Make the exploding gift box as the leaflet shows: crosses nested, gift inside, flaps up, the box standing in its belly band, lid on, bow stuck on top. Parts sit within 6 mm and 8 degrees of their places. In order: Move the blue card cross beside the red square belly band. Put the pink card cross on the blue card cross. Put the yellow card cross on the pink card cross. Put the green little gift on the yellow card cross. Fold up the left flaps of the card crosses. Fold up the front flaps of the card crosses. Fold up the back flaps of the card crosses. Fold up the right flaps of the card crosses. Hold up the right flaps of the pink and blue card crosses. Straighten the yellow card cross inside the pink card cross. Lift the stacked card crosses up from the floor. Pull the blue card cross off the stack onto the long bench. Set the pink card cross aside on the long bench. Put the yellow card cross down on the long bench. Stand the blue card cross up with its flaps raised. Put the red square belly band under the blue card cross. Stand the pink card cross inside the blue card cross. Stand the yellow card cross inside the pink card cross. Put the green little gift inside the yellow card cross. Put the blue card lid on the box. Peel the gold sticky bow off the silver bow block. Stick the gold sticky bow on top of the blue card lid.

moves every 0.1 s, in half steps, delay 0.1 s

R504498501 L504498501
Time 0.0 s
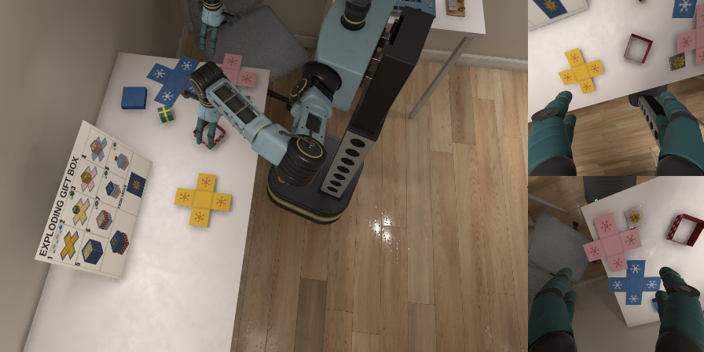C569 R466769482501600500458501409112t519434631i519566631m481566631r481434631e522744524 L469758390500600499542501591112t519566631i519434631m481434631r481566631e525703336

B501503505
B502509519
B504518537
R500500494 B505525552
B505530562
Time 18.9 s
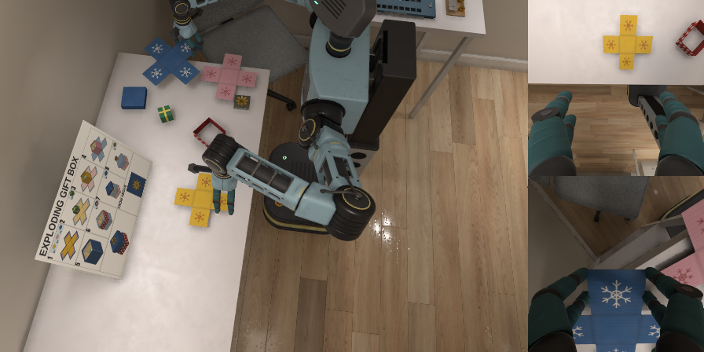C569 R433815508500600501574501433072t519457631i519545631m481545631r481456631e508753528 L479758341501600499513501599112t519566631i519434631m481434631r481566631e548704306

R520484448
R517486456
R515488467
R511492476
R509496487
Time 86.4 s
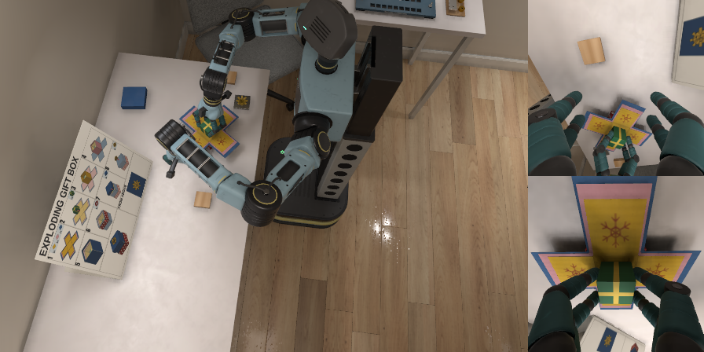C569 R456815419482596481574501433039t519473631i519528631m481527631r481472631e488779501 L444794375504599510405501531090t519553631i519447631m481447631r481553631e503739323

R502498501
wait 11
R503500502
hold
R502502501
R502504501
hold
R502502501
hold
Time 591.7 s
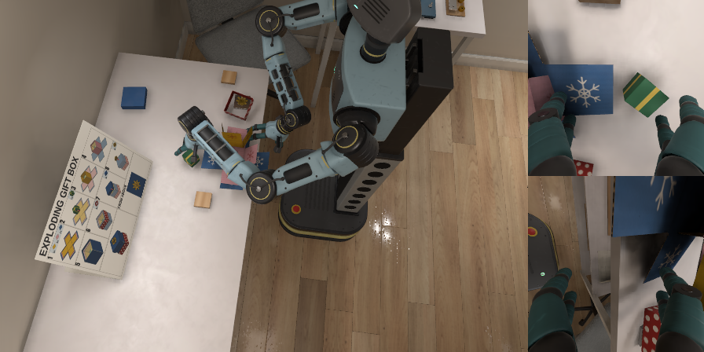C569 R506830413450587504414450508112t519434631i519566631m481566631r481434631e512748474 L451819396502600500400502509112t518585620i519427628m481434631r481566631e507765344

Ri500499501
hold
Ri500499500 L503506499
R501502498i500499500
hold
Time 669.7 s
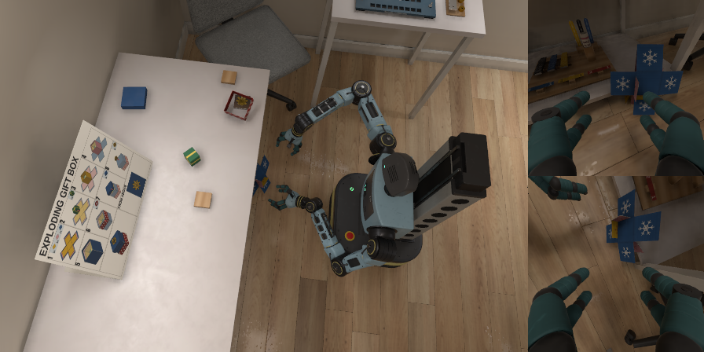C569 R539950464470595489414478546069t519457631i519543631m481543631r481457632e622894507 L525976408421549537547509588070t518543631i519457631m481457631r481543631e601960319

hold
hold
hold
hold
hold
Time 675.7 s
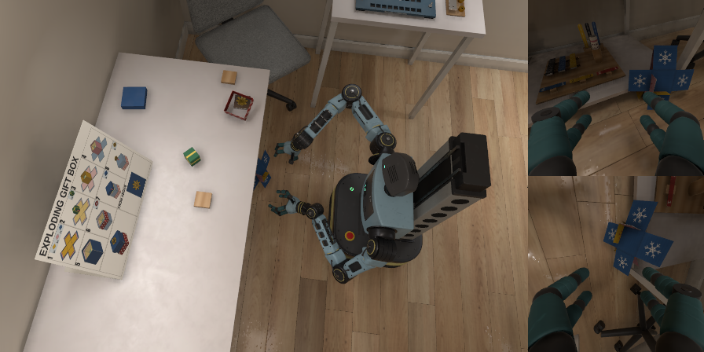C569 R536960457465593510408464512069t519457631i519543631m481543631r481457632e611894503 L525971399421549537547509588070t518543631i519457631m481457631r481543631e602959311

R489526475532474506500 L498482468e496494469
R489528473529474508500 L498482468
R491530473529474508500e459504471 L498482468
R491530473529474508500 L500480468
R491530473532474506500 L500480468
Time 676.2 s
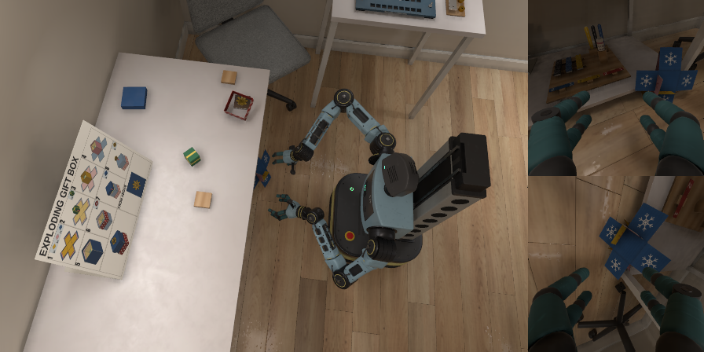C569 R533966452458588523409460486069t519457631i519543631m481543631r481457632e602896498 L525967392421549537547509588070t518543631i519457631m481457631r481543631e602958305

R491530473532474506500 L500482468
R491530475532474506500 L498482469
R489528475529474508500 L498484469
R491528475529474508500 L498482469
R491528473530474506500 L498482468
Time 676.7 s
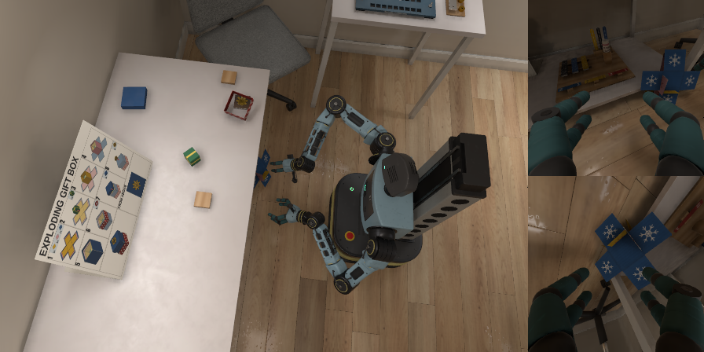C569 R531972448449580533416462461069t519457631i519543631m481543631r481457632e594898491 L524963386421549537547509588070t518543631i519457631m481457631r481543631e602956300

R491528475530474506500 L500482470e498486469
R489528475530474506500 L498482468
R489530476530474506500e465514454 L498482469
R489532476531474508500 L498484469
R489530476531474508500 L500484470
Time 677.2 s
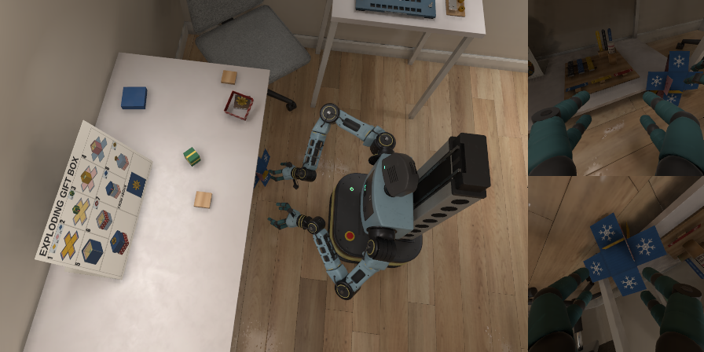C569 R528978443440570538426470439069t519457631i519543631m481543631r481457632e587901483 L524960379421549537547509588070t518543631i519457631m481457631r481543631e602953294

R491530477529474508500 L500482468
R491528475530474506500e480530461 L500480470
R493530477530474506500e488538468 L498480469
R493528477530476506500 L498480469
R494528479528476505500e495540475 L497482471
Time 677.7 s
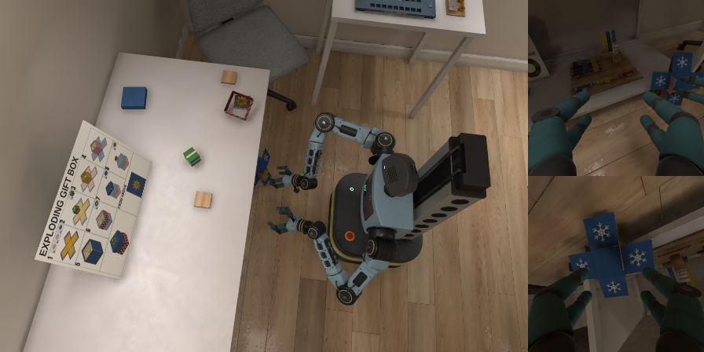C569 R526984438429558540440482422069t519457631i519543631m481543631r481457632e582906474 L524956373421549537547509588070t518543631i519457631m481457631r481543631e603950288

R494522483524480505500e500540482 L499486474
R495518487518484504500 L500488480
R497512492512488503500 L500492486
R498508496508492503500
L500498496
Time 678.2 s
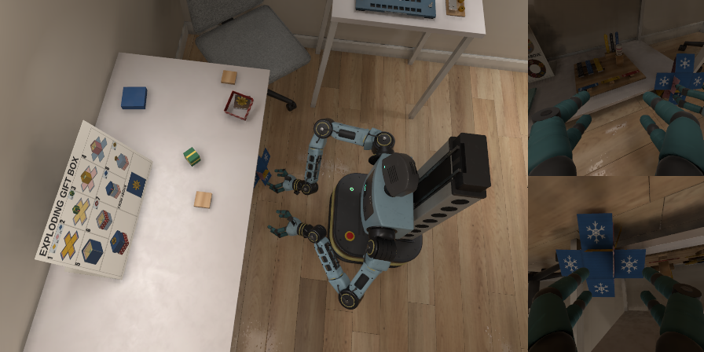C569 R524988435423550539451492413069t519457631i519543631m481543631r481457632e581912470 L523954368421549537547509588070t518543631i519457631m481457631r481543631e604947284

R500500498
hold
hold
hold
hold
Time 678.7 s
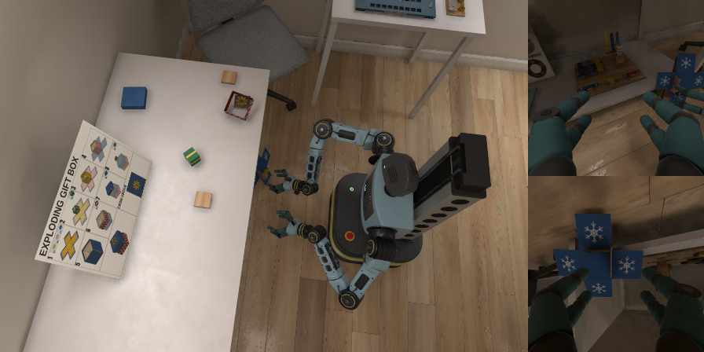C569 R524989435422550539452493413069t519457631i519543631m481543631r481457632e581913470 L523954368421549537547509588070t518543631i519457631m481457631r481543631e604947283

hold
hold
hold
hold
hold
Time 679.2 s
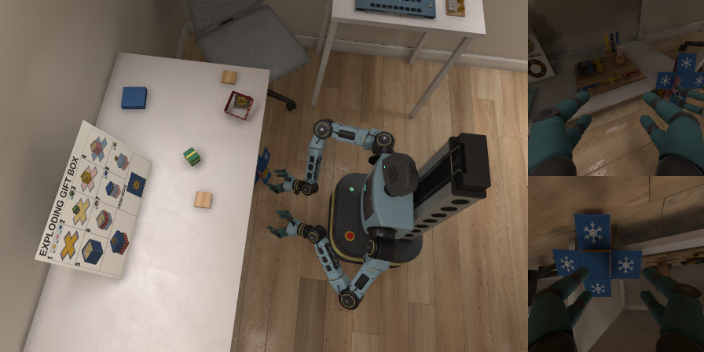C569 R524989435422550539452493413069t519457631i519543631m481543631r481457632e581913470 L523954368421549537547509588070t518543631i519457631m481457631r481543631e604947283

hold
hold
hold
hold
hold
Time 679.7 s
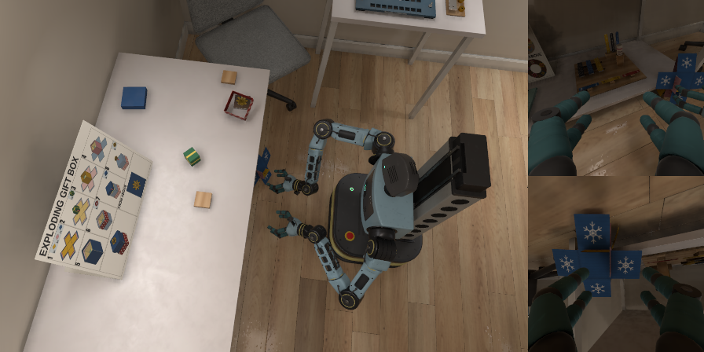C569 R524989435422550539452493413069t519457631i519543631m481543631r481457632e581913470 L523954368421549537547509588070t518543631i519457631m481457631r481543631e604947283

hold
hold
hold
R495502507t500505499i500495500m500495500r500504499
R488506517t500505499e509510513
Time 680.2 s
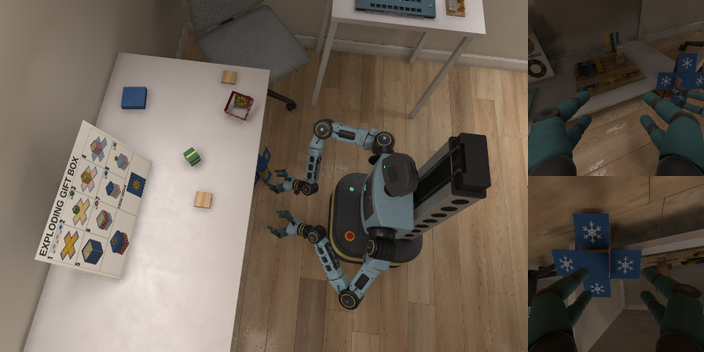C569 R524989435422550539452493413069t519457631i519543631m481543631r481457632e581913470 L523954368421549537547509588070t518543631i519457631m481457631r481543631e604947283

R479512528498500498500t500504500i500496500r500504500e515518522
R471518537t500503500i500495500m500495500r500505500
R467520542t500500501i500499500m500499500r500502500
R465522544498500500500
R461524540498500500500
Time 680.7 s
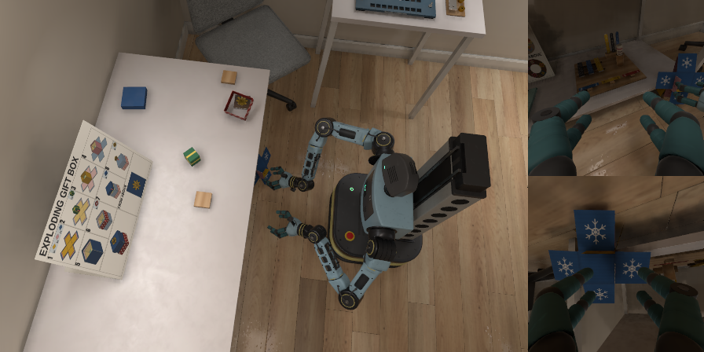C569 R519992441423551539452493413059t519462631i519537631m481537631r481463631e584915473 L523954368421549537547509588070t518543631i519457631m481457631r481543631e604947283

R459526537i500501500
R460526529
R465522524
R472516517
R478510514
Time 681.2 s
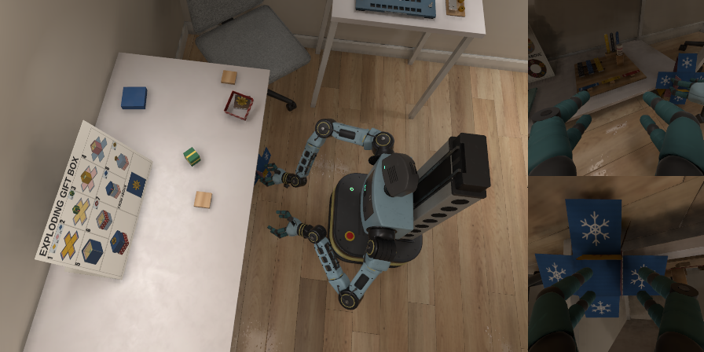C569 R511997448423551539451493413060t519462631i519538631m481538631r481462631e584917473 L523954368421549537547509588070t518543631i519457631m481457631r481543631e604947283

hold
hold
hold
R500500500
hold
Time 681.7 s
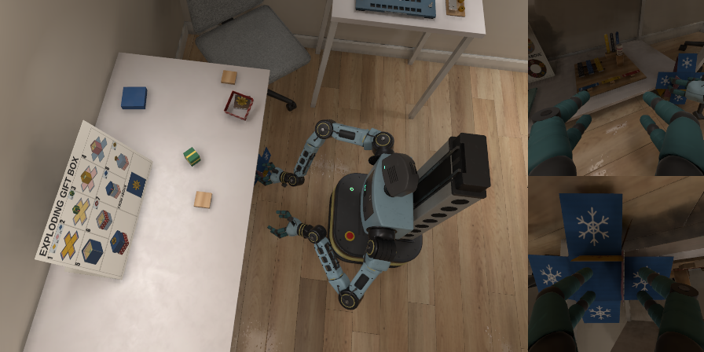C569 R509998449423551538452492413060t519462631i519538631m481538631r481462631e584918472 L523954368421549537547509588070t518543631i519457631m481457631r481543631e604947283

hold
hold
hold
Rt500505499i500495500m500495500r500505500
hold
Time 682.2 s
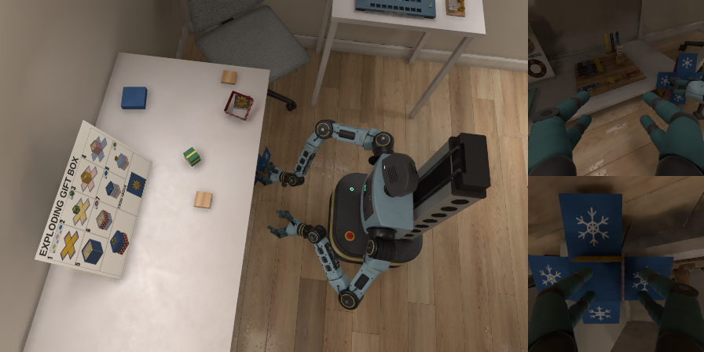C569 R509998449423551538452492413060t519462631i519538631m481538631r481462631e584918472 L523954368421549537547509588070t518543631i519457631m481457631r481543631e604947283

Rt500505500i500495500m500495500r500505500
Rt500505500i500495500m500495500r500505500
Rt500505500i500495500m500495500r500505500
Rt500505500i500495500m500495500r500505500
Rt500505500i500495500m500495500r500505500
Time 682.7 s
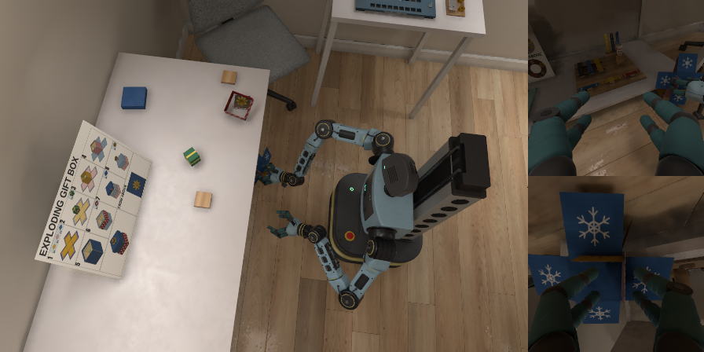C569 R509998449423551538452492413044t519470631i519530631m481531631r481470631e584918472 L523954368421549537547509588070t518543631i519457631m481457631r481543631e604947283

Rt500505500i500495500m500495500r500505500
Rt500505500i500495500m500495500r500505500
Rt500505500i500495500m500495500r500505500
Rt500505500i500495500m500495500r500505500
Rt500504500i500495500m500495500r500505500
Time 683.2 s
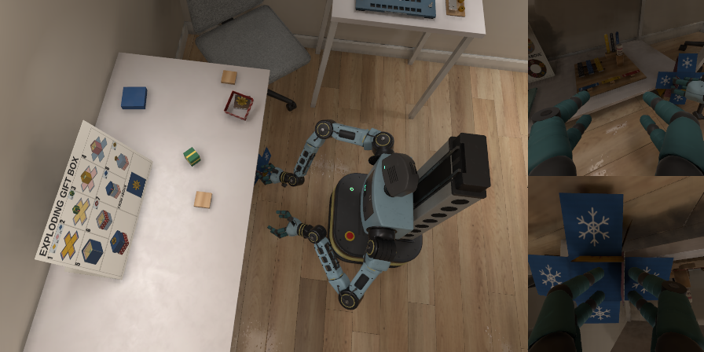C569 R509998449423551538452492413029t519478631i519523631m481524631r481477631e584918472 L523954368421549537547509588070t518543631i519457631m481457631r481543631e604947283

Rt500504500i500495500m500496500r500505500
Rt500504500i500495500m500496500r500505500
Rt500504500i500495500m500496500r500505500
Rt500504500i500495500m500496500r500505500
Rt500504500i500495500m500496500r500505500
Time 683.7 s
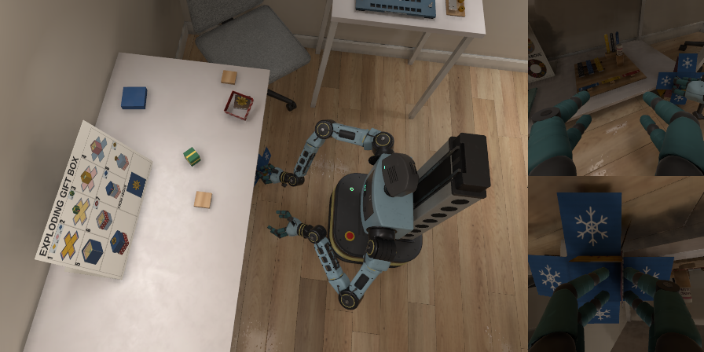C569 R509998449423551538452492413016t519484631i519516631m481518631r481484631e584918472 L523954368421549537547509588070t518543631i519457631m481457631r481543631e604947283

Rt500504500i500495500m500496500r500505500
Rt500504500i500495500m500496500r500505500
Rt500504500i500495500m500496500r500505500
Rt500504500i500495500m500496500r500505500
Rt500505500i500495500m500496500r500505500
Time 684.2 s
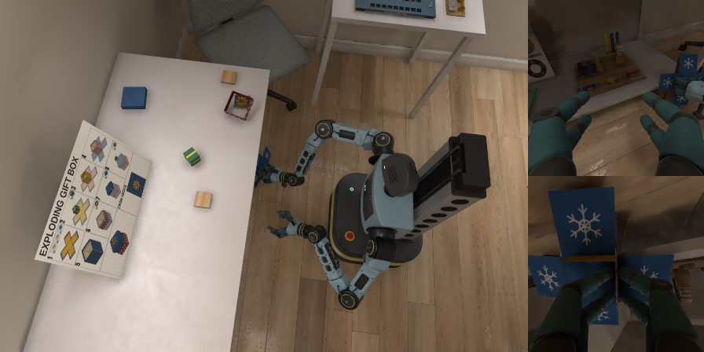C569 R509998449423551538452492413003t519490631i519509631m481512631r481491631e584918472 L523954368421549537547509588070t518543631i519457631m481457631r481543631e604947283

Rt500505500i500496500m500496500r500504500
Rt500502499i500495498m500496499r500505498
Rt500510494i500482490m500484492r500516491
Rt500517489i500471480m500473483r500527482
Rt500520488i500469478m500471480r500529479
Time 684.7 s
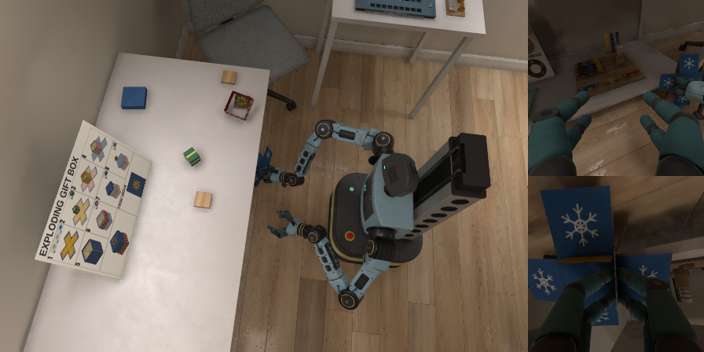C569 R509998449423551538452492413000t519494630i519506631m481508630r481495630e584918472 L523954368421549537547509588070t518543631i519457631m481457631r481543631e604947283

hold
hold
hold
hold
hold
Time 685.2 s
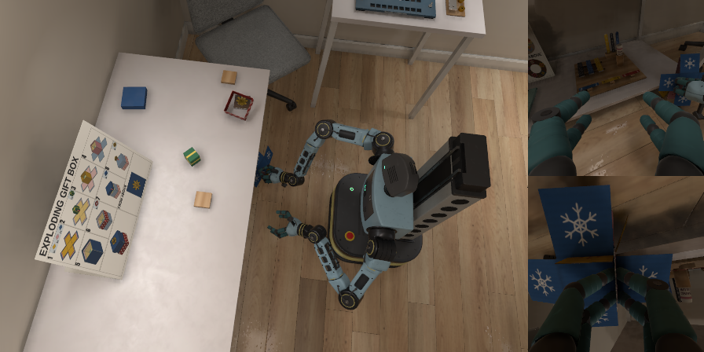C569 R509998449423551538452492413000t519495630i519505630m481507630r481496630e584918472 L523954368421549537547509588070t518543631i519457631m481457631r481543631e604947283

hold
hold
hold
hold
hold
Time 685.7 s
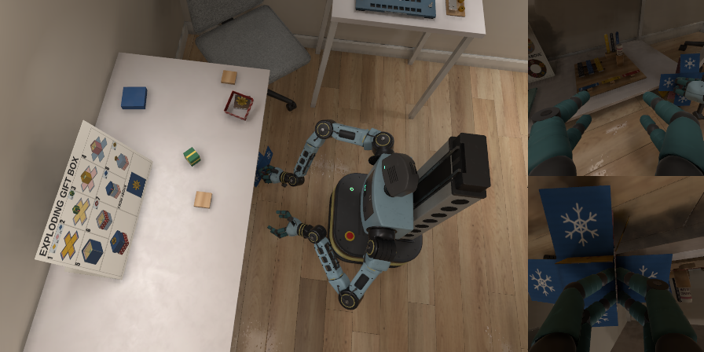C569 R509998449423551538452492413000t519495630i519505630m481507630r481496630e584918472 L523954368421549537547509588070t518543631i519457631m481457631r481543631e604947283

hold
hold
hold
hold
hold
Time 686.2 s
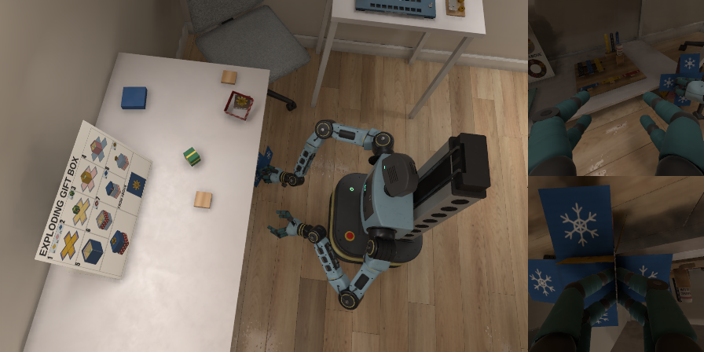C569 R509998449423551538452492413000t519495630i519505630m481507630r481496630e584918472 L523954368421549537547509588070t518543631i519457631m481457631r481543631e604947283

hold
hold
hold
hold
hold
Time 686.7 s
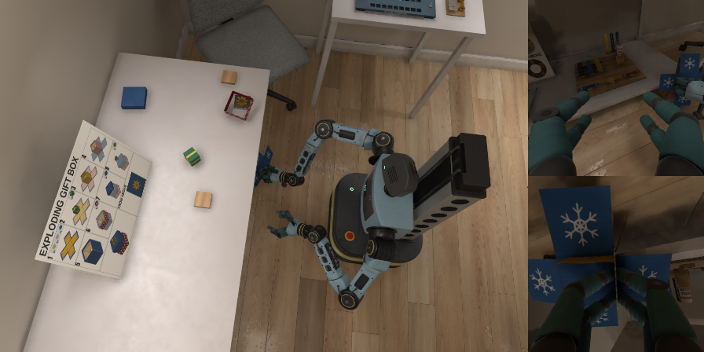C569 R509998449423551538452492413000t519495630i519505630m481507630r481496630e584918472 L523954368421549537547509588070t518543631i519457631m481457631r481543631e604947283

hold
hold
hold
hold
hold
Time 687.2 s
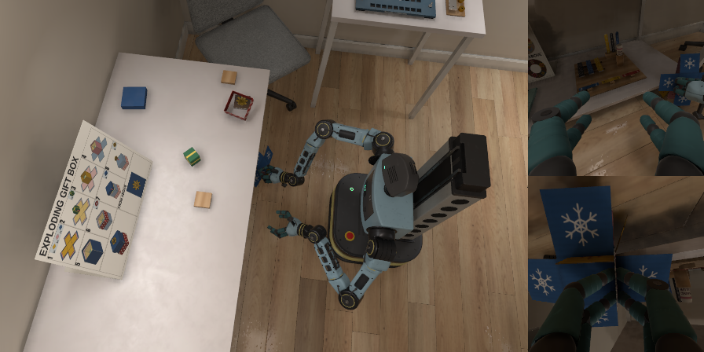C569 R509998449423551538452492413000t519495630i519505630m481507630r481496630e584918472 L523954368421549537547509588070t518543631i519457631m481457631r481543631e604947283

hold
hold
hold
hold
hold
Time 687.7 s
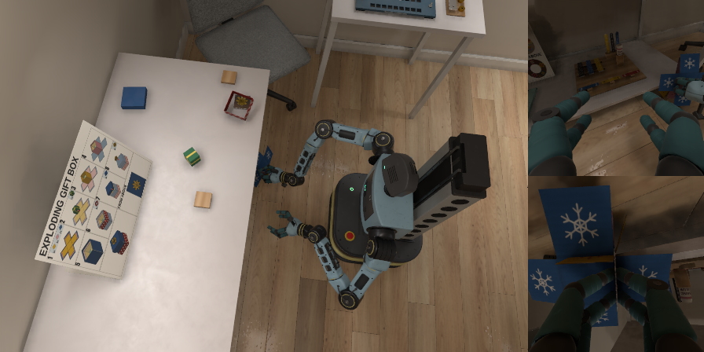C569 R509998449423551538452492413000t519495630i519505630m481507630r481496630e584918472 L523954368421549537547509588070t518543631i519457631m481457631r481543631e604947283

hold
hold
hold
hold
hold
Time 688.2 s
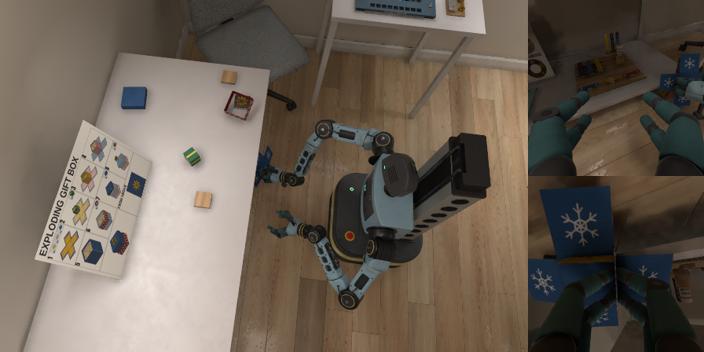C569 R509998449423551538452492413000t519495630i519505630m481507630r481496630e584918472 L523954368421549537547509588070t518543631i519457631m481457631r481543631e604947283

hold
hold
Rt500518489i500469477r500528480
hold
hold
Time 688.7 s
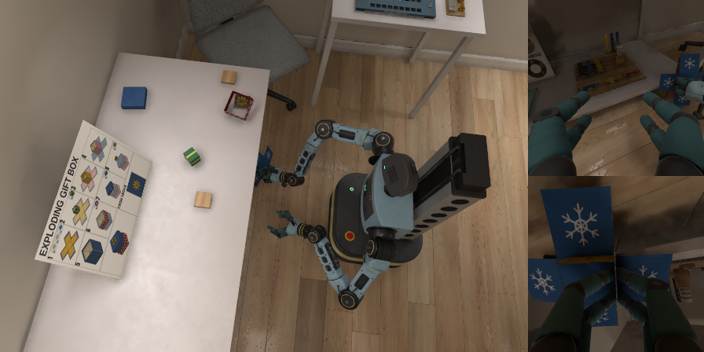C569 R509998449423551538452492413000t518495629i519505630m481507630r481496630e584918472 L523954368421549537547509588070t518543631i519457631m481457631r481543631e604947283

hold
hold
hold
hold
hold
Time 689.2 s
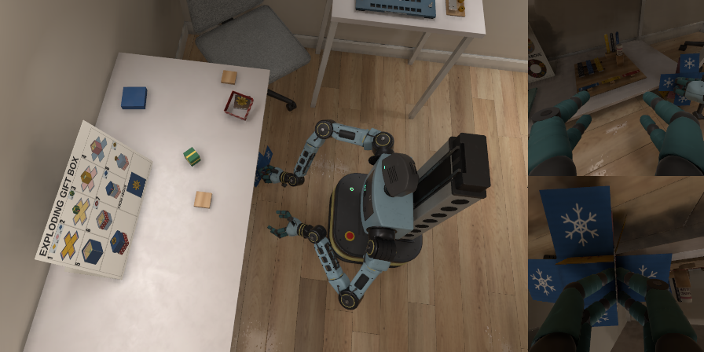C569 R509998449423551538452492413000t518495629i519505630m481507630r481496630e584918472 L523954368421549537547509588070t518543631i519457631m481457631r481543631e604947283

hold
hold
hold
hold
hold
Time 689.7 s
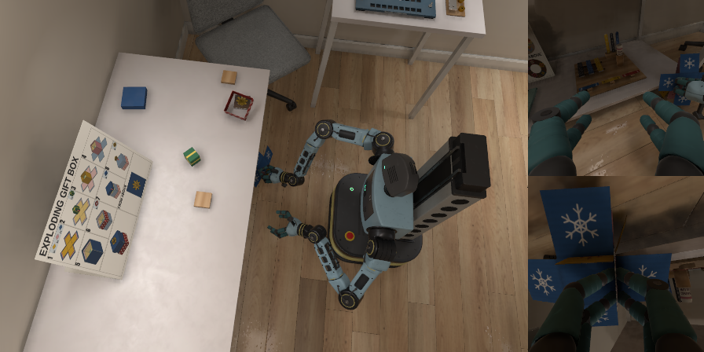C569 R509998449423551538452492413000t518495629i519505630m481507630r481496630e584918472 L523954368421549537547509588070t518543631i519457631m481457631r481543631e604947283

hold
hold
hold
hold
hold
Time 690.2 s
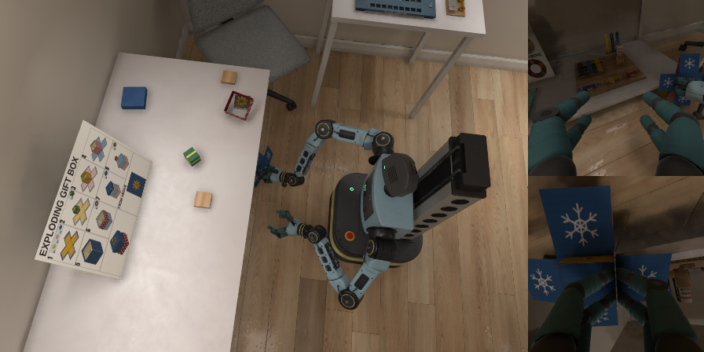C569 R509998449423551538452492413000t518495629i519505630m481507630r481496630e584918472 L523954368421549537547509588070t518543631i519457631m481457631r481543631e604947283

hold
hold
hold
hold
hold
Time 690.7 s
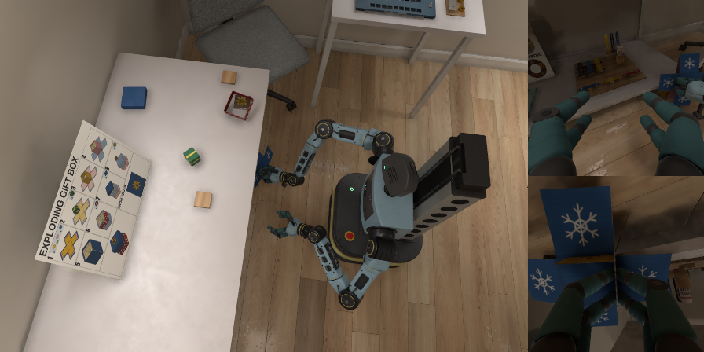C569 R509998449423551538452492413000t518495629i519505630m481507630r481496630e584918472 L523954368421549537547509588070t518543631i519457631m481457631r481543631e604947283

hold
hold
hold
hold
hold
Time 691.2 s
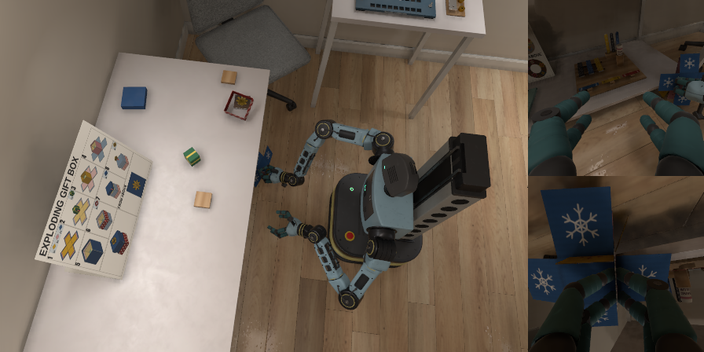C569 R509998449423551538452492413000t518495629i519505630m481507630r481496630e584918472 L523954368421549537547509588070t518543631i519457631m481457631r481543631e604947283

hold
hold
hold
hold
hold
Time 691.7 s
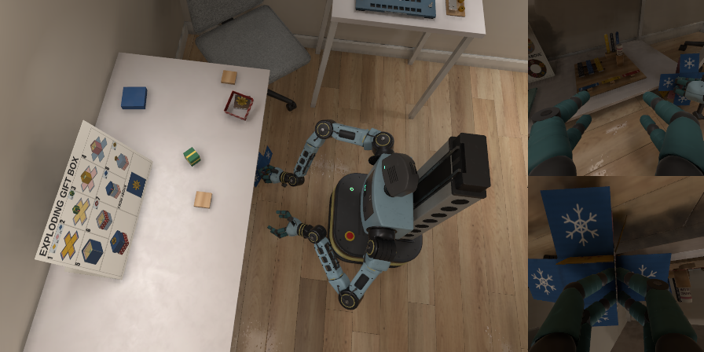C569 R509998449423551538452492413000t518495629i519505630m481507630r481496630e584918472 L523954368421549537547509588070t518543631i519457631m481457631r481543631e604947283

hold
hold
hold
hold
hold
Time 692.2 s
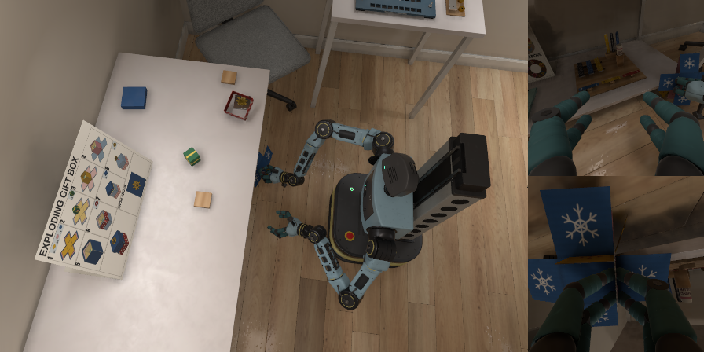C569 R509998449423551538452492413000t518495629i519505630m481507630r481496630e584918472 L523954368421549537547509588070t518543631i519457631m481457631r481543631e604947283

hold
hold
hold
hold
hold
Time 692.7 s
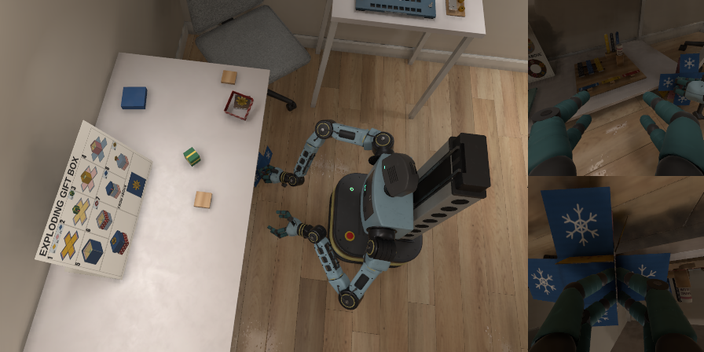C569 R509998449423551538452492413000t518495629i519505630m481507630r481496630e584918472 L523954368421549537547509588070t518543631i519457631m481457631r481543631e604947283

hold
hold
hold
Rt500517490r500527481
hold
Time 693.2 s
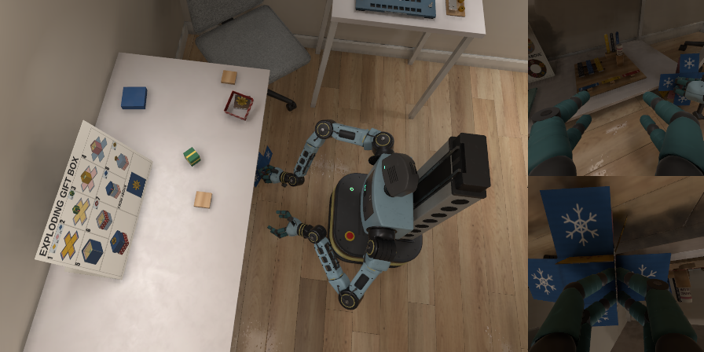C569 R509998449423551538452492413000t518495629i519505630m481507630r481496630e584918472 L523954368421549537547509588070t518543631i519457631m481457631r481543631e604947283

hold
hold
hold
hold
hold
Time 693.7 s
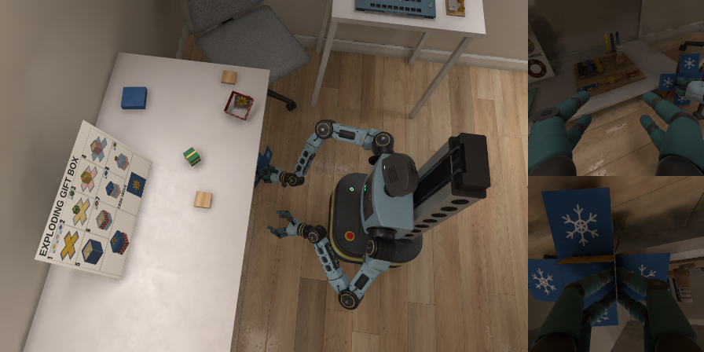C569 R509998449423551538452492413000t518494629i519505630m481507630r481496630e584918472 L523954368421549537547509588070t518543631i519457631m481457631r481543631e604947283

hold
hold
hold
hold
hold
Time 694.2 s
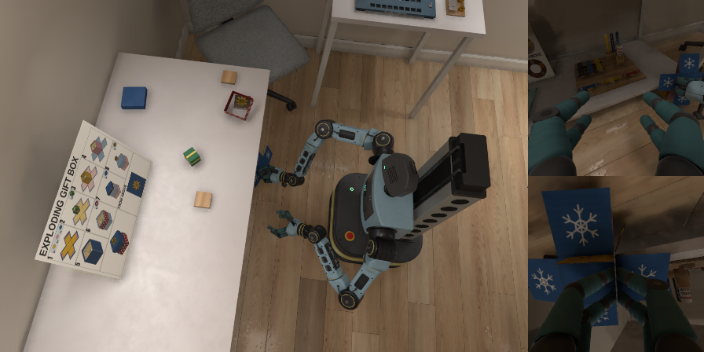C569 R509998449423551538452492413000t518494629i519505630m481507630r481496630e584918472 L523954368421549537547509588070t518543631i519457631m481457631r481543631e604947283

hold
hold
hold
hold
R511498495
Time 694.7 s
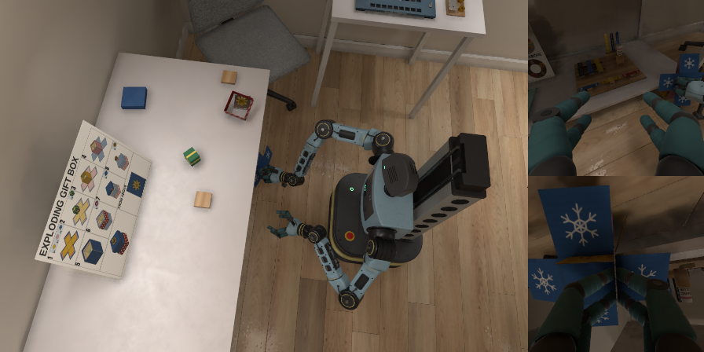C569 R509998449423551538452492413000t518494629i519505630m481507630r481496630e584918472 L523954368421549537547509588070t518543631i519457631m481457631r481543631e604947283

R521496490
R536494484
R547492479e501494506
R553492476
R555492476
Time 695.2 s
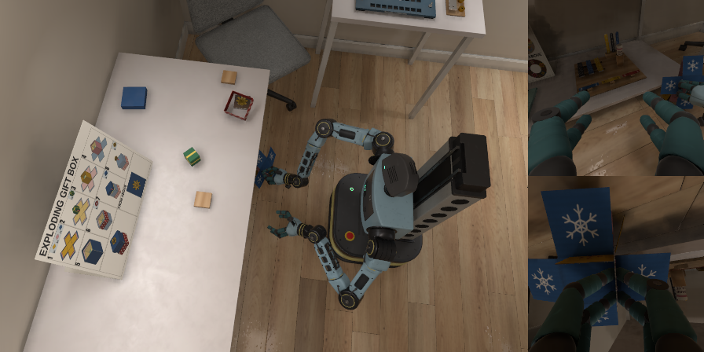C569 R515998446423551538452492413000t518494629i519505630m481507630r481496630e585918474 L523954368421549537547509588070t518543631i519457631m481457631r481543631e604947283

R555492474
R555492474
R551492476
R545492479
R534494484
